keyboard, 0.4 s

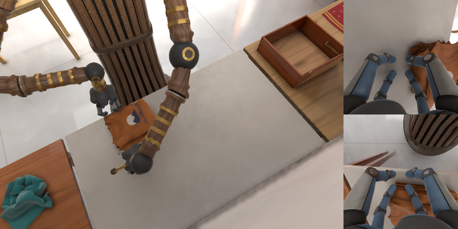R -413 1026 533, -11 99 -9, 96 9 -28, 45, tips 0 -32 179, 32 0 179, 0 32 179, -32 0 179. L -255 1047 270, -31 90 31, -89 -39 24, 45, tips 0 32 179, 32 0 179, 0 -32 179, -32 0 179. Base. Camera 1855, -7 90 42, 100 7 0

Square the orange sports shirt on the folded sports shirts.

R> d2 s6 L> a7 r3 w11 x1
